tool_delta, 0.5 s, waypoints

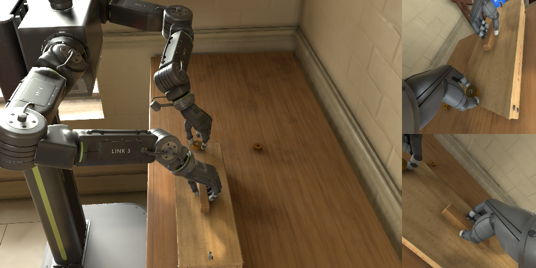R 4 784 758, 0 100 2, 99 0 17, 17, tips 13 24 105, 18 53 105, 4 53 105, -11 52 103, -23 52 91. L -12 782 944, 1 100 0, -81 1 58, 14, tips 14 -22 104, 13 -59 106, 5 -37 58, -8 -34 52, -18 -34 48. Base. Camera 893, 0 62 78, 100 0 0

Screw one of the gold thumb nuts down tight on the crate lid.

R500500499500500500485t501522493i499485495m500497498r500499500l500500500 L500500500500500500486t494488498i504513497m500500500l500500500 B500500500
